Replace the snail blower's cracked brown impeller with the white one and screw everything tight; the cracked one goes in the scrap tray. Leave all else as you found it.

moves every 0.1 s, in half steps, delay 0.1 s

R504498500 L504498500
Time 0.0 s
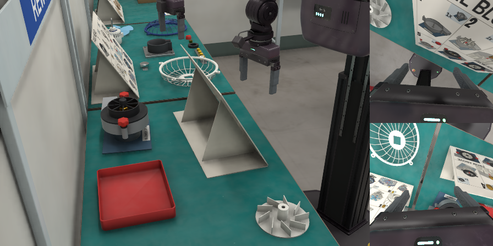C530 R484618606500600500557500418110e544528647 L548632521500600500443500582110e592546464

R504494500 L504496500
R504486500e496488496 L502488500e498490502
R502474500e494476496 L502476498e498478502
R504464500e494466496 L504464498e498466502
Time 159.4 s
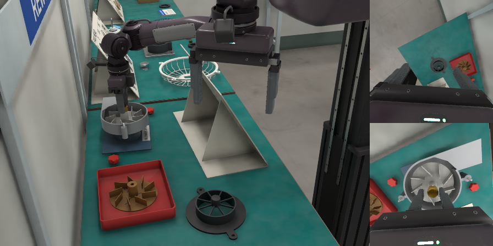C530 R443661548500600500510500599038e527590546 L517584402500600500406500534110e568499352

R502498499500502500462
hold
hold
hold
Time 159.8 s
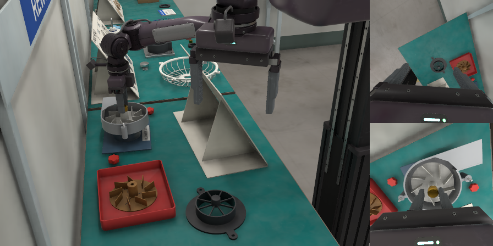C530 R443661549500600501511499599026e527590546 L517584402500600500406500535110e568499352

hold
R502498493498500501500
hold
hold
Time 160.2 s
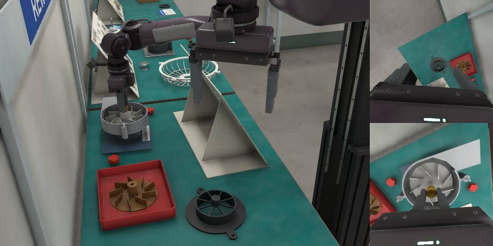C530 R443661549500600501511499599026e527590546 L517584402500600500406500534110e568499352

hold
R502498493498544501500
R502498491498588501500
R502498491498604501500
R502498493498604501500
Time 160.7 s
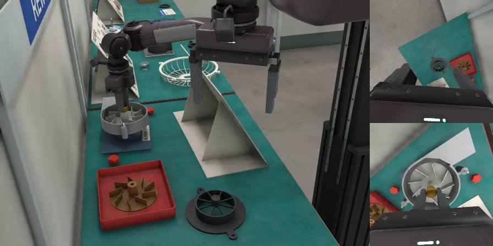C530 R443661548500600501551499586026e529592542 L517584402500600500406500534110e568499352

R502498493498606501500
R502496491498606501500
R502498491499606502500
R502498491501606502500
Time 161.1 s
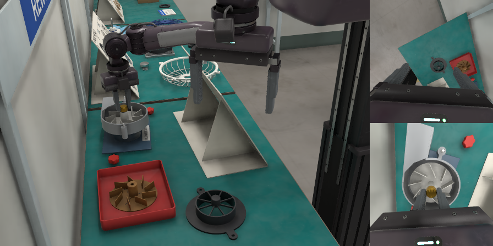C530 R443661548501600500597499525026e532593538 L517584402500600500406500534110e568499352

R502498491498606501500
R500498492498606501500
R500498494498606501500
R502498493498606501500
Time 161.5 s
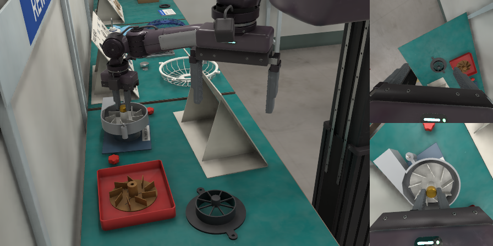C530 R443661548501600501590500457026e532594535 L517584402500600500406500534110e568499352

R502498493499606502500
R502498493499606502500e484496475
R502498493498606501500
R502498493498606501500
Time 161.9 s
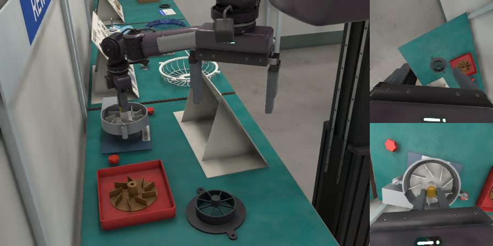C530 R443661548500600500523500403026e530593531 L517584402500600500406500534110e568499352

R502498493500606500500
R502498493500606500500
R502498493498606501500
R502498493498606501500
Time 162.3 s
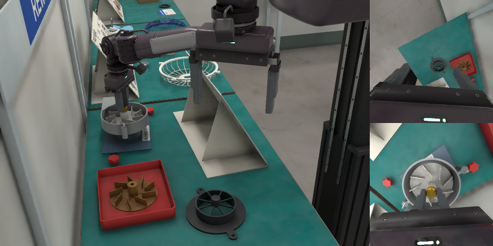C530 R443661548500600500455501411026e526592528 L517584402500600500406500534110e568499352

R502498493498606501500
R502498491500606500500
R502498493500606500500
R502498493498606501500
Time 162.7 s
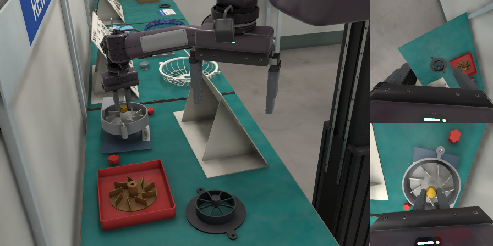C530 R443661549500600501402501479026e518587521 L517584402500600500406500534110e568499352

R502498493498606501500
R502498493499606502500
R502498493499606502500
R502498493498606501500
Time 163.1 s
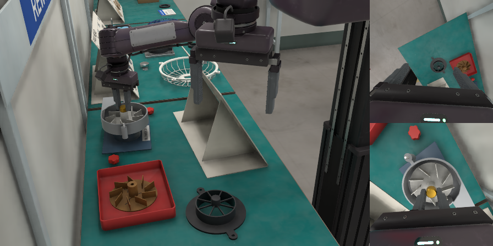C530 R443661549500600501417500555025e511582514 L517584402500600500406500534110e568499352

R502498493498606501500
R500498494498606501500
R500498494498606501500
R500498494500606500500
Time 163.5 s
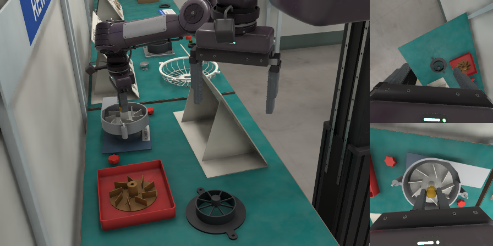C530 R443661549500600500481500598025e506576510 L517584402500600500406500534110e568499352

R500500494500606500500
R502500493498600501500
R502498493499562502500
R502498493498522501500
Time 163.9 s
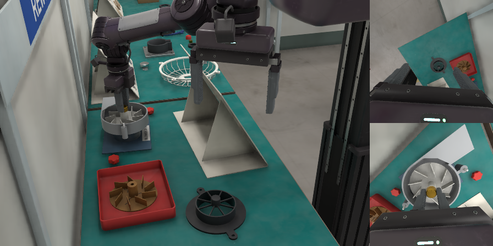C530 R443661548500600500552499586025e503572507 L517584402500600500406500534110e568499352

hold
hold
hold
R502498493498500501514
R502498493498500501513
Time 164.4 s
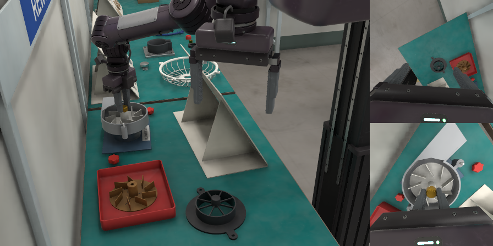C530 R443661548500600500555499584025e502572507 L517584402500600500406500534110e568499352

hold
hold
R502498499500494500500e504506505
R502500501500458500500
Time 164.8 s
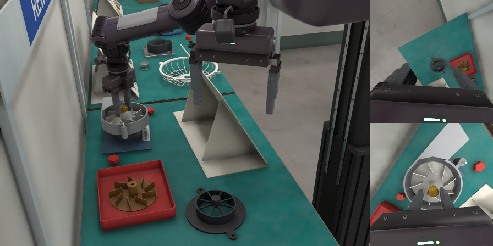C530 R443661547500600500554500584038e502572507 L517584402500600500406500534110e569499352

R503500503500420500500
R503498503500404500500
R502498501500400500500
R502498501498400501500
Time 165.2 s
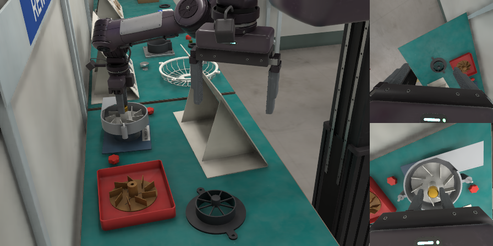C530 R443661548500600500498500600038e505575509 L517584402500600500406500534110e569499352

R502498501498400501500
R502500501500400500500
R502500501500402500500e521524523
R502500501498402501500
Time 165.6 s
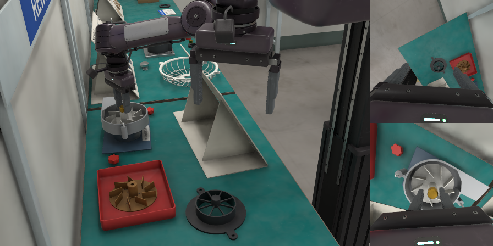C530 R443661548500600500424500564038e511581513 L517584402500600500406500534110e569499352

R502498501498400501500
R502498501501400502500
R502500501500400500500
R502500501498400501500
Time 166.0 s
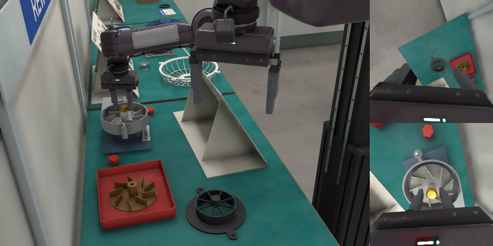C530 R443661547500600500400500503038e515585517 L517584402500600500406500534110e569499352

R501498504498402501500
R502500501500402500500
R502498501500400500500
R502498501498400501500
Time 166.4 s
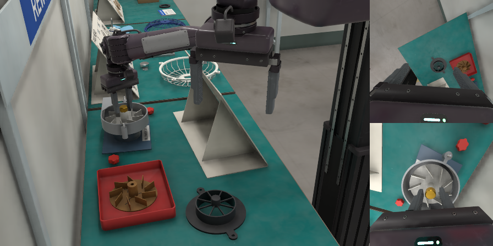C530 R443661548501600500433501426038e523591525 L517584402500600500406500534110e569499352

R502498499498402501500
R502498499501402502500
R502500501501402502500
R502500501498402501500
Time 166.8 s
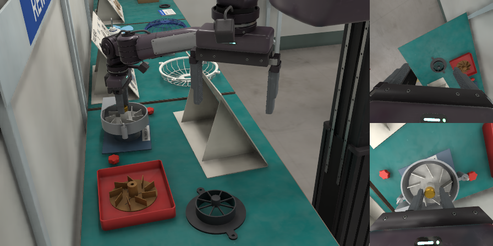C530 R443661547500600501502501400038e529593530 L517584402500600500406500534110e569499352

R501498502498410501500
R501498502500444500500
R501498502500480500500
hold
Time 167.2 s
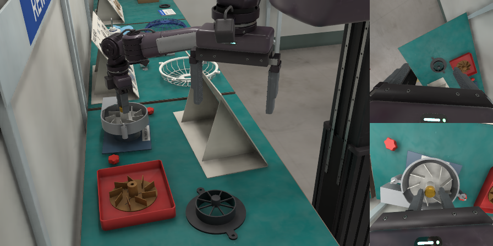C530 R443661548501600500545500411038e531594532 L517584402500600500406500534110e568499352

R502498499498502501462
hold
hold
hold
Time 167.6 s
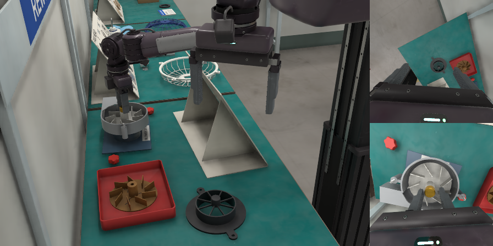C530 R443661547500600499545499411033e531594531 L517584402500600500406500534110e568499352

hold
R505500494500500500500
R505500494500506500500
R505500494500532500500
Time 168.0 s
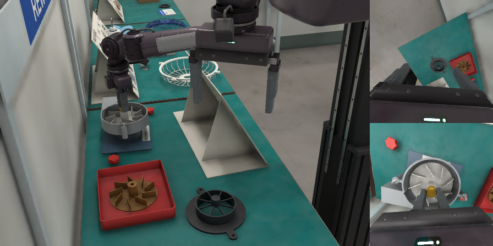C530 R443661548500600500543500410025e531594532 L517584402500600500406500534110e568499352

R503500495500560500500
R503500495500574500500
R502500493500578500500
R503500495500578500500
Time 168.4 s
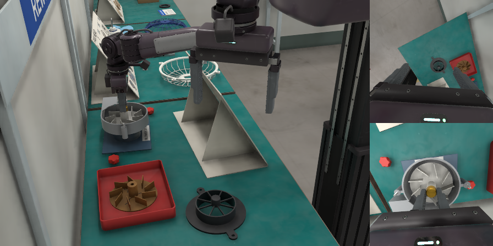C530 R443661548500600500501500400025e529593530 L517584402500600500406500534110e568499352

R503502495499572498500
R502502493499544498500
R502502493500516500500
hold
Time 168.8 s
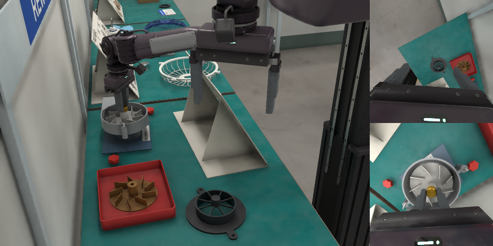C530 R443661549500600500460500408025e526592528 L517584402500600500406500534110e568499352

hold
R502502493498530501500
R502502493498558501500
R502502493498568501500
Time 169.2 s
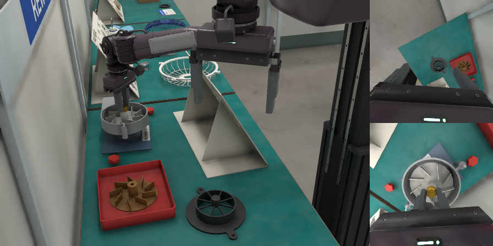C530 R443661549500600501442500419025e525591527 L517584402500600500406500534110e568499352

R502502491498564501500
R502502491498540501500
hold
hold
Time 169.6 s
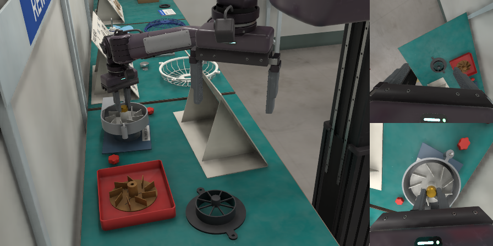C530 R443661549500600501420500440025e522590525 L517584402500600500406500534110e568499352

R502500491498542501500
R502500493498584501500
R502500493498598501500
R502502491498600501500
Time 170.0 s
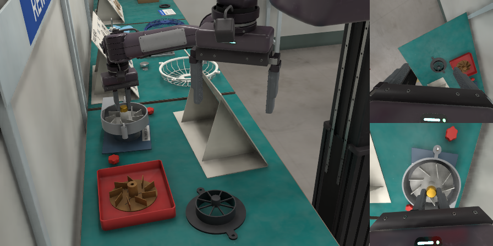C530 R443661549500600501401500485025e518587521 L517584402500600500406500534110e568499352

R502502491498600501500
R502502491499600502500
R502502491499600502500
R500502492498600501500
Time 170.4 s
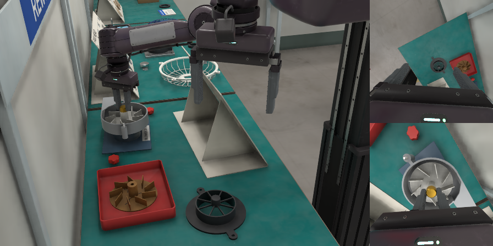C530 R443661549500600501418500557025e511582515 L517584402500600500406500534110e568499352

R500502492498598501500
R500502492498598501500
R500502492499600502500
R500502492499600502500
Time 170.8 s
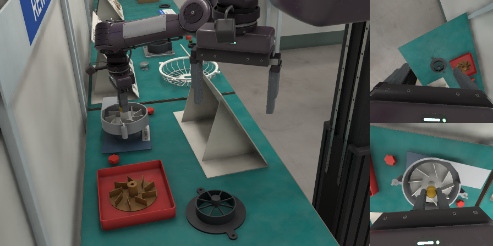C530 R443661549500600501478500598025e506577510 L517584402500600500406500534110e568499352

R500502492498598501500
R500502492498592501500
R500500492498558501500
hold
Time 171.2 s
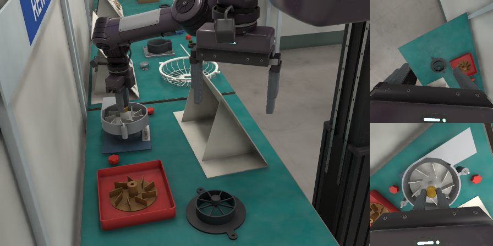C530 R443662548500600500539499592025e503573508 L517584402500600500406500534110e568499352

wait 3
R500500494498500501514
R500500494498500501513
hold
hold
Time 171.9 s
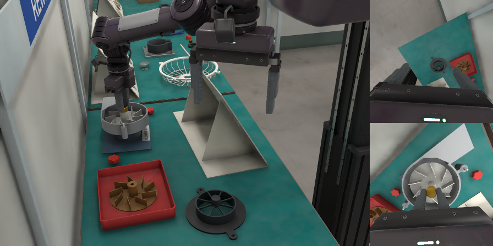C530 R443662548500600500540499592025e503573508 L517584402500600500406500534110e568499352

R500500494
hold
R502498501500494500500
R503498503500458500500
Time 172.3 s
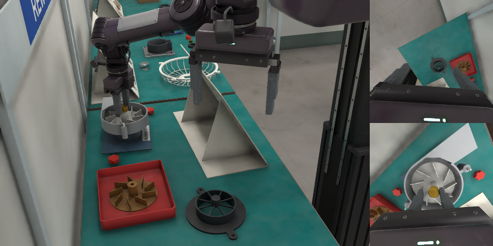C530 R443662547500600500538500593038e503573507 L517584402500600500406500534110e569499352

R503500503500420500500
R502500501500404500500e520524517
R502498501500400500500
R502500501498400501500
